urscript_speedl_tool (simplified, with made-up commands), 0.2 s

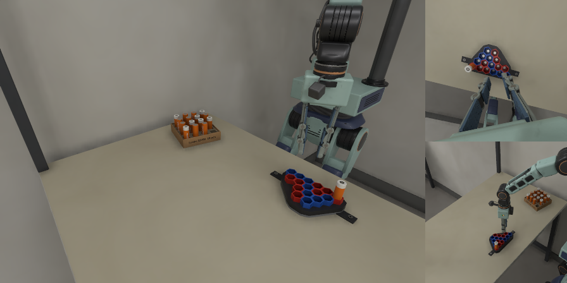R 249 320 532, -1 100 -1, -94 0 34, 32. Base. Camera 462, 0 50 87, 100 0 0

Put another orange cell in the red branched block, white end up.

speedl(in_tool([-0.104, 0.216, -0.009, 0.00, 0.00, 0.00]), a=5)
rq_move(196)
set_base([0.000, 0.000, 0.00])
